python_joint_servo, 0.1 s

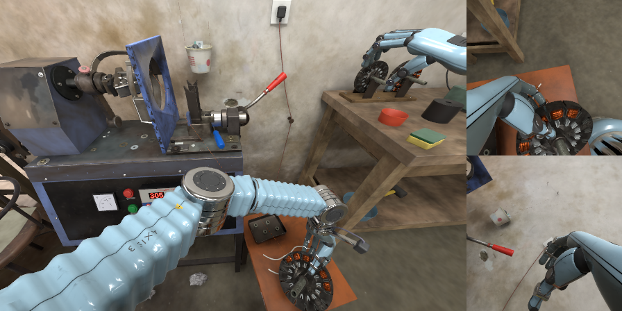R joints 30 71 29 91 92 -56 -34, 621 -430 1111, 59 0 -80, 72 45 53, 70, tips 16 46 128, 25 132 128, 7 133 127, -11 133 122, -27 136 106. L joints 90 -9 -89 61 88 -67 33, 318 -259 650, -55 51 -66, -28 63 73, 17, tips 17 -72 127, 25 -106 128, 6 -104 127, -11 -103 122, -28 -102 106. Torso joints 262. Camera 179 -7 1226, 76 -6 -65, -7 -100 0
right.servo_j([0.531, 1.239, 0.499, 1.585, 1.605, -0.978, -0.599])
right.gripper.move(0.070)
right.move_thumb(0.016, 0.046, 0.128)
right.move_index(0.025, 0.132, 0.128)
right.move_middle(0.007, 0.133, 0.127)
right.move_ring(-0.011, 0.133, 0.122)
right.move_little(-0.027, 0.136, 0.106)
left.servo_j([1.565, -0.151, -1.548, 1.061, 1.529, -1.165, 0.584])
left.gripper.move(0.017)
left.move_thumb(0.017, -0.072, 0.127)
left.move_index(0.025, -0.106, 0.128)
left.move_middle(0.006, -0.104, 0.127)
left.move_ring(-0.011, -0.103, 0.122)
left.move_little(-0.028, -0.102, 0.106)
torso.move(0.262)

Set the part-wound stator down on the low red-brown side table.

right.servo_j([0.530, 1.239, 0.500, 1.588, 1.604, -0.978, -0.598])
right.move_thumb(0.016, 0.045, 0.128)
right.move_index(0.025, 0.133, 0.128)
right.move_middle(0.007, 0.132, 0.127)
right.move_ring(-0.011, 0.132, 0.122)
left.servo_j([1.558, -0.162, -1.542, 1.029, 1.543, -1.176, 0.550])
left.gripper.move(0.002)
left.move_thumb(0.017, -0.085, 0.123)
left.move_index(0.023, -0.092, 0.123)
left.move_middle(0.006, -0.096, 0.125)
left.move_ring(-0.011, -0.099, 0.121)
left.move_little(-0.027, -0.102, 0.106)
